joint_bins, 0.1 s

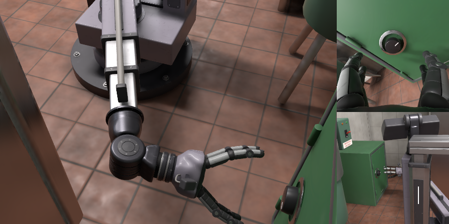R joints -26 96 96 80 -73 49, 613 539 310, -16 97 -16, 71 0 -71, 126, tips 18 -74 147, 18 74 146, -18 74 147, -18 -74 147. Torso joints 19. Camera 1001 516 950, -62 -22 -75, -34 94 0

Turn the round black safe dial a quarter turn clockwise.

done
